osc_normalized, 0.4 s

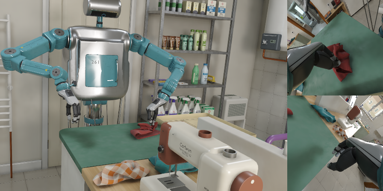R 465 -251 982, 0 0 -100, 96 29 0, 36, tips 15 22 124, 21 72 126, 4 72 126. L 409 209 917, -2 7 -100, -20 98 7, 0, tips 14 -44 124, 21 -44 123, 3 -52 126. Base. Camera 1821 -576 1417, -87 44 -21, 44 90 7

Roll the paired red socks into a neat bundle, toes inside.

[0.000, 0.000, 0.000, 0.000, 0.000, 0.000, 0.26, 0.000, 0.000, 0.000, 0.000, 0.000, 0.000, 0.000, 0.000, 0.000, 0.026, -0.105, 0.093, 0.116, 0.022, 0.003, 1.00, 0.000, 0.000, 0.000, 0.000, 0.000, 0.000, 0.000, 0.000, 0.000, 0.000, 0.000, 0.000]
